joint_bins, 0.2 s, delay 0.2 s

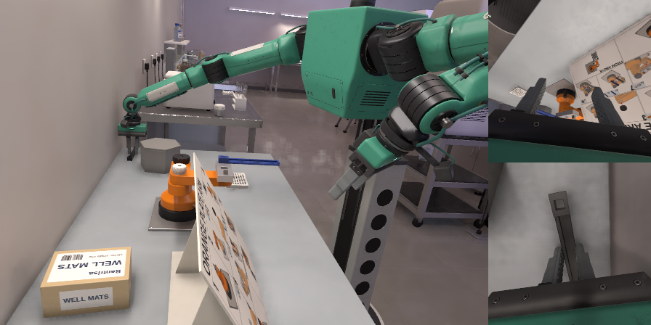R joints 66 36 -94 33 -85 64 -84, 709 -512 15, 0 0 -100, 99 -17 0, 19. L joints 52 117 -79 130 118 -44 -65, 315 457 266, 23 -44 -87, 88 48 -1, 70. Torso joints 763. Base. Camera 704 977 515, -30 -89 -34, -95 29 9

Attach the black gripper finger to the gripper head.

128 128 128 128 128 128 128 84 128 128 128 128 128 128 128 161 128 128 128 128
